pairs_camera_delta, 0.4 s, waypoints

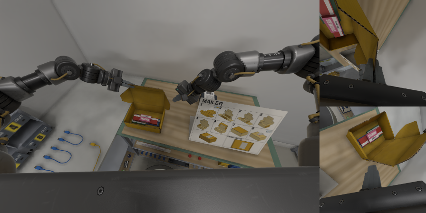R 86 -39 591, -51 30 81, -71 -67 -20, 0. L -159 -120 615, 77 15 62, 18 -98 2, 3. Base. Head -1 54. Camera 717, 0 -58 -81

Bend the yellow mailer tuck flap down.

R: position x=+0 y=+0 z=+0 | L: position x=-1 y=+5 z=+2 rotation rx=+7.7 ry=+1.6 rz=-1.2 grip=+1 | base forward=+0 left=+0 turn_left=+0.0
